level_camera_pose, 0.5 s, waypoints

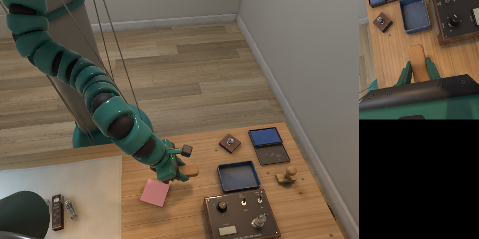R 19 709 340, 50 87 8, 16 0 -99, 35. Camera 796, 1 79 61, 100 -1 0
R505677335550587508516500401035

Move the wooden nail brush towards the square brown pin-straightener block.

R509679360550587508516499401025
